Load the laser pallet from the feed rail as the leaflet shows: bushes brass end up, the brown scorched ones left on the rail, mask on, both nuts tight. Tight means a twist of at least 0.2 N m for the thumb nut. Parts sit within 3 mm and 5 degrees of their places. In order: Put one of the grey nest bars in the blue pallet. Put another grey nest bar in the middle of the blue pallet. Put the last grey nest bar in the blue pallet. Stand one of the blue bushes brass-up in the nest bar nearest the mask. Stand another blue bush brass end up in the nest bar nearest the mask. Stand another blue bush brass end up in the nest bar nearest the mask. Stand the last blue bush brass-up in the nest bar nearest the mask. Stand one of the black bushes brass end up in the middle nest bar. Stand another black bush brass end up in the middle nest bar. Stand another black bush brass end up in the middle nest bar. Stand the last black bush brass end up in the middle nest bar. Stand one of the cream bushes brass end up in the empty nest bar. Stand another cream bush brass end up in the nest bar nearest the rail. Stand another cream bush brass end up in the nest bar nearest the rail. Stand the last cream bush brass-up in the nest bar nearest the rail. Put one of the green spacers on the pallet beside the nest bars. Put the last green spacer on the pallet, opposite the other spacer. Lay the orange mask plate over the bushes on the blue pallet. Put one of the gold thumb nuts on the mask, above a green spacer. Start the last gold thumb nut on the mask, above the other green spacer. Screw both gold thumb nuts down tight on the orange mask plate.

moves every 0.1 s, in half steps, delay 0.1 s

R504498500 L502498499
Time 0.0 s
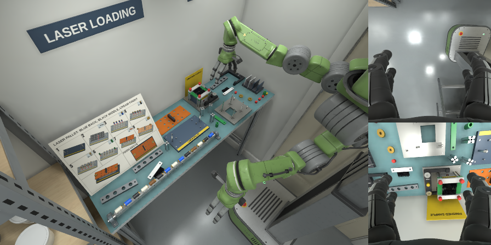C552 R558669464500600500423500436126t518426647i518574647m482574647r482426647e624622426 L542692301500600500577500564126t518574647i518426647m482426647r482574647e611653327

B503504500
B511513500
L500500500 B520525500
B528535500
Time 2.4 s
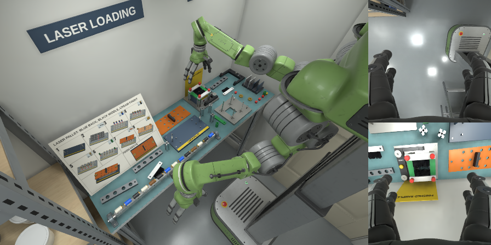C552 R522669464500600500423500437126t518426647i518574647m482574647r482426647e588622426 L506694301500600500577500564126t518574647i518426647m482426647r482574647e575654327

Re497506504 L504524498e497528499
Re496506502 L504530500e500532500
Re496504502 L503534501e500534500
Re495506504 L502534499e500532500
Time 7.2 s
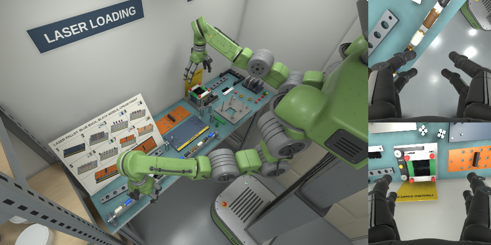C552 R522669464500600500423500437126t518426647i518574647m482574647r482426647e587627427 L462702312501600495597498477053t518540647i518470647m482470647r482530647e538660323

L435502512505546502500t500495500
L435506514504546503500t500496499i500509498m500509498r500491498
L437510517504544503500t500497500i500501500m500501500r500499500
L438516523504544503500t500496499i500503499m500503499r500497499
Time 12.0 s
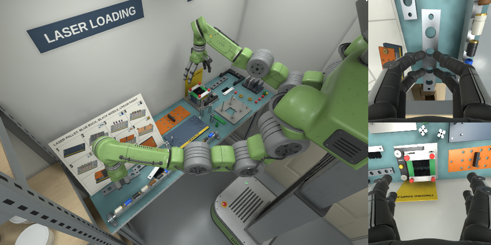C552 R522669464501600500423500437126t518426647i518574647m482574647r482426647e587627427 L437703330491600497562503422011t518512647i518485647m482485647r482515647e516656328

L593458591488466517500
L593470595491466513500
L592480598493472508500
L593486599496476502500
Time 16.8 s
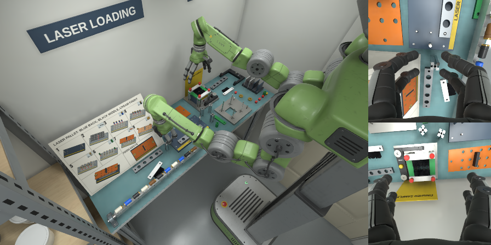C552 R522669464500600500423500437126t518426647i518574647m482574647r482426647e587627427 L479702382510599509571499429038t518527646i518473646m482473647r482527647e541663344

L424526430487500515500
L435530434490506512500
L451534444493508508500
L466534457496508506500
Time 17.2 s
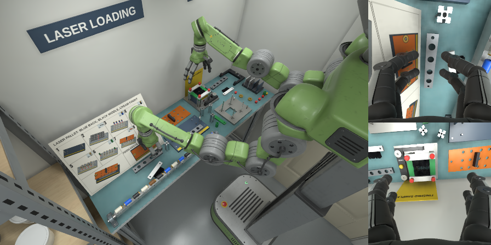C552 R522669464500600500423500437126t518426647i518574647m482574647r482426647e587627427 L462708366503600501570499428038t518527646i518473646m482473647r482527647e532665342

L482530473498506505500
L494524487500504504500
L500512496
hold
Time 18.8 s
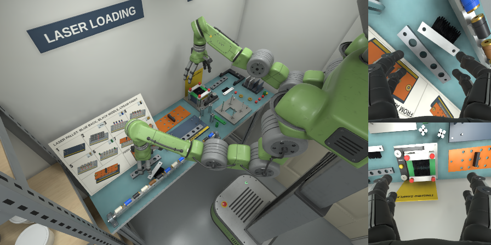C552 R522669464500600500423500437126t518426647i518574647m482574647r482426647e587627427 L459712353500600499497499400091t518554647i518447647m482447647r482553647e533665337

L503492492500564500500
L503494492500564500500
L503496492500558500500
L504502494500552500500
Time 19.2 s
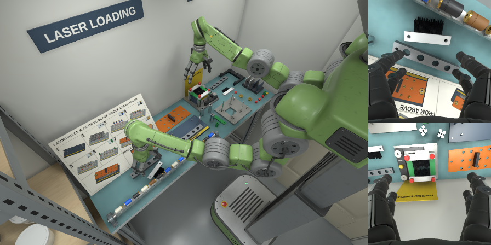C552 R522669464500600500423500437126t518426647i518574647m482574647r482426647e587627427 L459711352499600499450499413091t518554647i518447647m482447647r482554647e534663336

L505510496502544499500
Re498502501 L503516496502534499500e499494498
L503520496500522500500
L504520498500510500500
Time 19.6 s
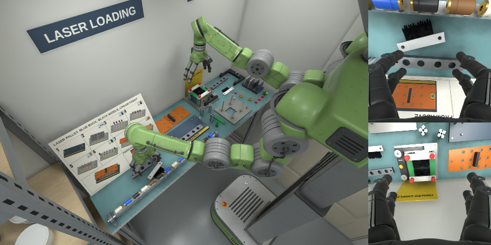C552 R522669464500600500423500437126t518426647i518574647m482574647r482426647e587627427 L459714351500600500427500432091t518554647i518447647m482447647r482554647e534662335

L504512498
L502502499
hold
hold
Lt500507500i500493500
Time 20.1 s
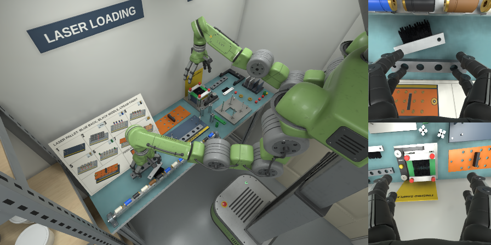C552 R522669464500600500423500437126t518426647i518574647m482574647r482426647e587627427 L459717351500600500425500434091t518554647i518447647m482447647r482554647e535663335

Lt500502502i500494500
Lt500509499i500487497
Lt500517495i500487497
Lt500519494i500487496
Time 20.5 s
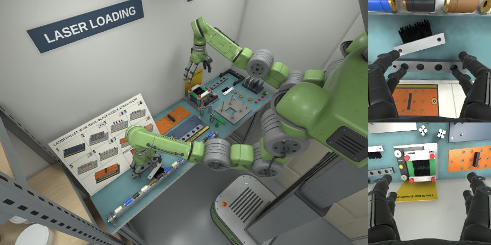C552 R522669464500600500423500437126t518426647i518574647m482574647r482426647e587627427 L459717351500600500425500434107t518561647i518437646m482447647r482554647e535663335

Li500487496
Lt500508498i500487495
Lt500506499i500490496
Lt500505498i500492497
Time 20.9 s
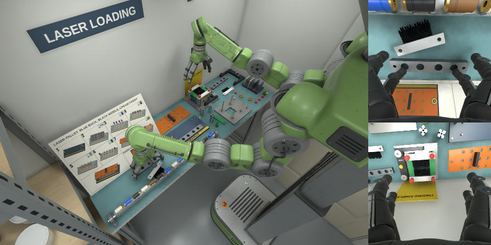C552 R522669464500600500423500437126t518426647i518574647m482574647r482426647e587627427 L459717351500600500425500434126t518579641i518421641m482447647r482554647e535663335

Lt500506498i500494498
Lt500506497i500495498
Lt500505498i500495498
Lt500505497i500495498
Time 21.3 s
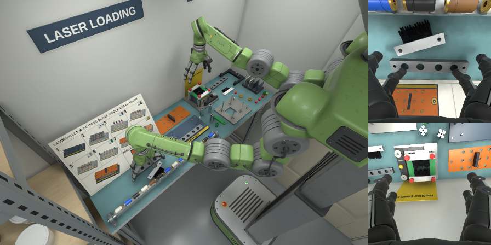C552 R522669464500600500423500437126t518426647i518574647m482574647r482426647e587627427 L459717351500600500425500434126t518587639i518414638m482447647r482554647e535663335

L503504501t500504498
L503510501t500504498i500496498
L502512499t500503498i500496498
L504510498t500503498i500496498
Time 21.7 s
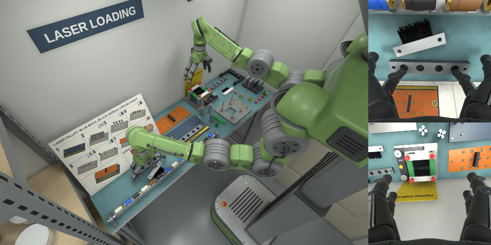C552 R522669464500600500423500437126t518426647i518574647m482574647r482426647e587627427 L459719351500600500425500434126t518592636i518409636m482447647r482554647e535663335

L504510498t500503498i500496498
L504508500i500496498
L503506501t500502499i500496498
L502504499t500502499i500496498
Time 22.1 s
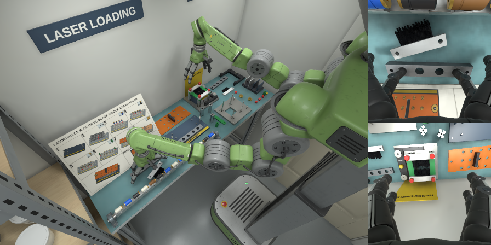C552 R522669464500600500423500437126t518426647i518574647m482574647r482426647e587627427 L459721351500600500425500434126t518595634i518403633m482447647r482554647e535664335

Lt500502499i500495497
Lt500503498i500496497
Lt500502498
Li500497497
Lm500508500r500499500
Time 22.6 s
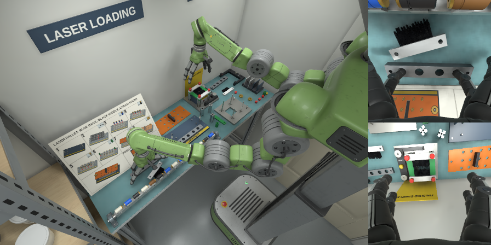C552 R522669464500600500423500437126t518426647i518574647m482574647r482426647e587627427 L459722351500600500425500434126t518599631i518397629m482446647r482553647e535665335

Lr500490500
Li500498498m500509500
Lm500510500
L504498500m500513500
hold
Lm500513500
Lm500513500
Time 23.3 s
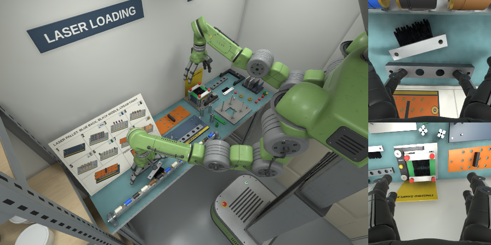C552 R522669464500600500423500437126t518426647i518574647m482574647r482426647e587627427 L459722351500600500425500434126t518599631i518396628m482450647r482553646e535665335

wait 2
L502490499
L503480501
L505464502499502503500
L511448504500506504500
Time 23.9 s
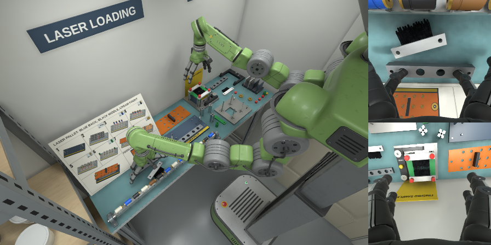C552 R522669464500600500423500437126t518426647i518574647m482574647r482426647e587627427 L459719351500600500425500434126t518599631i518396628m482451647r482553646e535664335

L526430512503518507500
L543422524505532511500
Re496498502 L565426542507540514500e559508498
L582434558511540517500
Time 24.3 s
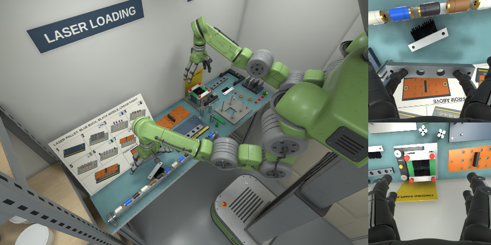C552 R522669464501600500423500437126t518426647i518574647m482574647r482426647e587627427 L465704355493600503415495448126t518599631i518396628m482451647r482554646e541661335

L590448576512524512500
L590460590512500506500
L584476599506476499500
L579488604503460492500
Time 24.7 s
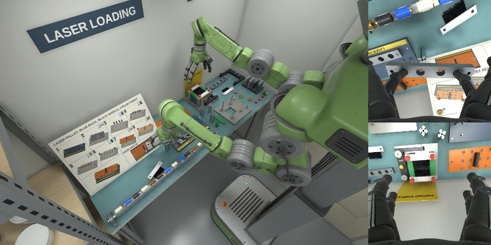C552 R523669464500600500423500437126t518426647i518574647m482574647r482426647e587627427 L484694372484598512411491456126t518599631i518396628m482451647r482554646e557664335

L580506606498458487500
L580522601494464483500
L575538586493478481500
L565554566491494482500
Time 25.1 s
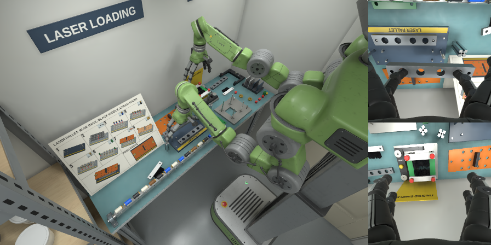C552 R522669464500600500423500437126t518426647i518574647m482574647r482426647e587627427 L501697394491599505426496433126t518599631i518396628m482451647r482554646e559665341

L547562542493502486500
L529560524
L516548510500502496500
L508532503
